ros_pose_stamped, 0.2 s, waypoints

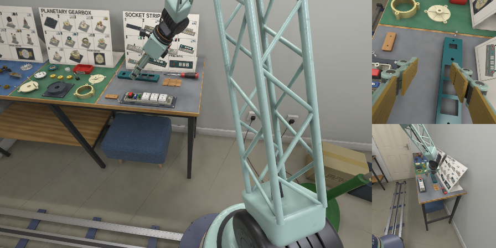R 882 181 78, 29 58 -76, 89 -46 -1, 70. Base. Camera 53 185 591, 61 -20 -77, -32 -95 0
pose: {position: {x: 0.8823, y: 0.1812, z: 0.0779}, orientation: {x: -0.801, y: -0.487, z: -0.294, w: 0.185}}
gripper: {position: 0.0699}
base: {forward: 0.0000, left: 0.0000, turn_left: 0.000}

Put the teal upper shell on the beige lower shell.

pose: {position: {x: 0.9185, y: 0.1664, z: 0.0684}, orientation: {x: -0.801, y: -0.476, z: -0.312, w: 0.184}}
base: {forward: 0.0001, left: 0.0001, turn_left: 0.000}
